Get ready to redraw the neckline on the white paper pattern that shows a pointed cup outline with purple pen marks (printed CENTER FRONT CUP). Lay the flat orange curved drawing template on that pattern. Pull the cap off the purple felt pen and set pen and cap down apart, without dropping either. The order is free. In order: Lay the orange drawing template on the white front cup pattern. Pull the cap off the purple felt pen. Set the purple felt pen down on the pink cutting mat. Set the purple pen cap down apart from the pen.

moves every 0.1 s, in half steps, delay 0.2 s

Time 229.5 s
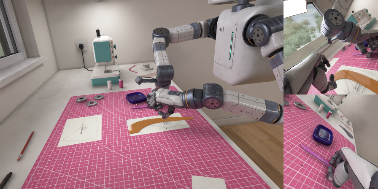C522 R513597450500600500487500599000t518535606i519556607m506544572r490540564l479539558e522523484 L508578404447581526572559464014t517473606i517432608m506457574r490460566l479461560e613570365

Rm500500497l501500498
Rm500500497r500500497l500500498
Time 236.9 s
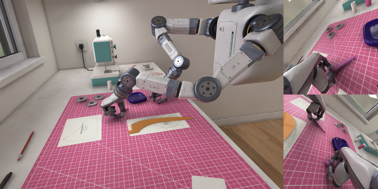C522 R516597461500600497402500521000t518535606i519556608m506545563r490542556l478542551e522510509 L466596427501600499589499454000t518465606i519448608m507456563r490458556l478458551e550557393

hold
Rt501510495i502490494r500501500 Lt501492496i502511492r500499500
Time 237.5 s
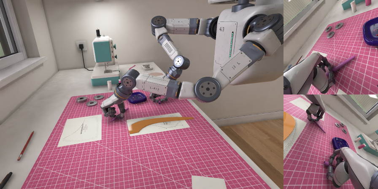C522 R517596462500600497402500521000t518535606i521556608m506545563r490543556l478542551e522510509 L466596427500600499588499453000t518465606i519447608m507456563r490458556l478458551e550558393

Rt500491502i499510499m500499505r500499502l500500503 Lt500510501i499486499m500501505r500502503l500502504
Rt500497500i498507499m500500506r500499506l501498505 Lt500507501i498486500m500500506r500501506l500501503
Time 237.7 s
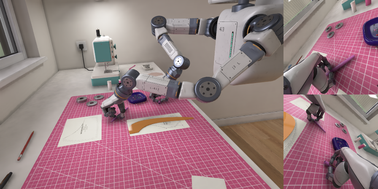C522 R517596461500600497402500521003t518533606i520558608m506545563r490542556l478542551e522510509 L466596427501600499588499453002t518468606i519446608m507456563r490459556l478458551e550558393

Ri498503500m500500506l501498506 Lt500500501i498488499m500500506r500501505l501503504
R500494500m500500506 L500494500t500496499i499498500m500500506r500500503l501501504
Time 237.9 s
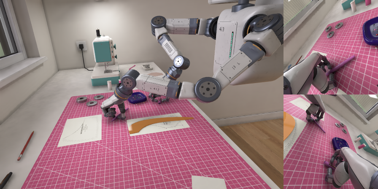C522 R517596462500600497402500521011t518528607i519564608m506544566r490541557l478542552e522510509 L466597427501600499588499453011t517473606i519438607m507456566r490460558l478460553e550558393

R499474503m500499505r500500502l500500502 L500476500t500497499i500504499m500500505r500500505l501501505
R498452505t499493500i499507500r500500502l500500502 L499452498t500497498i501507499m500500502r500500503l500500503
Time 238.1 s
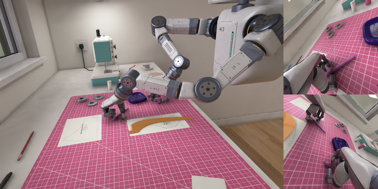C522 R517596462500600497402500521012t518528606i518566608m506544570r490541562l479540556e522510509 L466596427501600499588499453015t518474607i517431607m507456570r490460562l479461555e550558393

R499430514t497485506i498518507r500500502 L504432491t499503503i499500503m500500501
R498418526t496482510i498519510r500500502 L511420483t498511508i498487509r500500501
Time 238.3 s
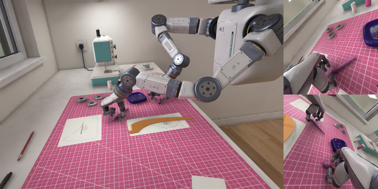C522 R516593462500600497402500521011t518529606i517566608m506543573r490541563l478540557e523509510 L466593427501600499588499453011t518472606i517434607m507456573r490460564l479461558e550557392

R495418537r500500502l500499501 L519418476t497519511i498481510m500500501l500500501e493476458
R493428538t499493505e545444562 L523424476t497517508i499483507e496474454
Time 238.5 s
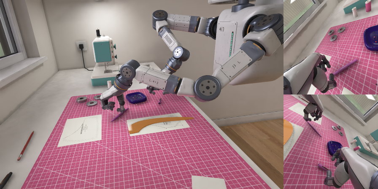C522 R516584464500600497402500521026t516519609i516577612m506543574r490541564l478540558e524503514 L467585425500600499588499453011t517472607i517435608m507456573r490460565l479461559e549556391

R495446530t500497502 L521444480i499490503
R497464520 L515464485
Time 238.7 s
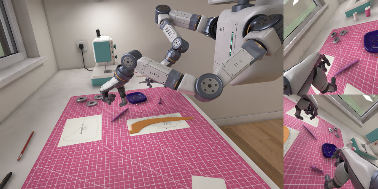C522 R516576468500600497402500521039t514511616i515585618m506543574r490540565l478540559e529497521 L469576423500600499589499453030t515484615i516421616m507456574r490460566l478461559e548554387

R498482508 L507482492t499502501
Lt501501500
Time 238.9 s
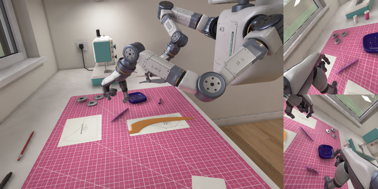C522 R515570471500600497402500521041t515509617i515586618m506543574r490540566l478539559e533492526 L471571421500600499588499453040t514491617i515415618m507456574r490460566l478461560e548552383

R498500501
Rl501500500 Lt501500500
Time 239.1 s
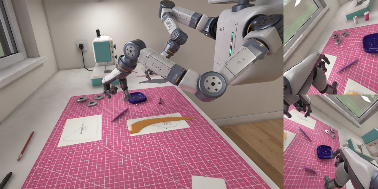C522 R515569472500600497402500521041t515509617i515586618m506543574r490540566l478539559e535491529 L472569420500600499588499453041t514492617i515414618m507456574r490460566l478461560e548551382

hold
hold
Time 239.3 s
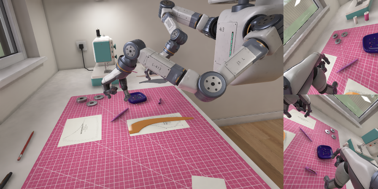C522 R515569472500600497402500521041t515509617i515586618m506543574r490540566l478539559e535491529 L472569420500600499588499453041t515492617i515414618m507456574r490460566l478461560e548551382

hold
hold
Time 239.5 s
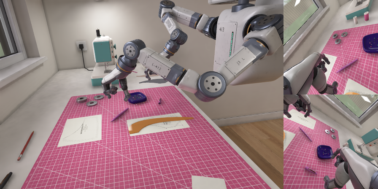C522 R515569472500600497402500521041t515509617i515586618m506543574r490540566l479539559e535491529 L472569420501600499588499453041t515492617i515414618m507456574r490460566l478461560e548551382

hold
hold
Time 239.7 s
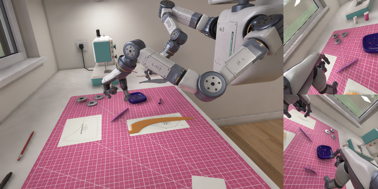C522 R515569472500600497402500521041t515509617i515586618m506543574r490540566l479539559e535491529 L472569420501600499588499453041t515492617i515414618m507456574r490460566l478461560e548551382

hold
hold
